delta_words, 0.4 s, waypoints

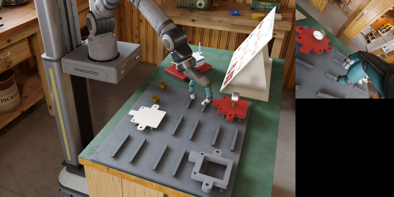R 171 547 832, -2 100 0, 78 2 -62, 34, tips 13 16 104, 18 62 105, 3 63 105. Base. Camera 657, 0 55 84, 100 1 0

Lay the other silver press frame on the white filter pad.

R right 8 down 18 near 79 ccw 16 tipright 1 open 1t500500500i500499500m500500500 B500500500
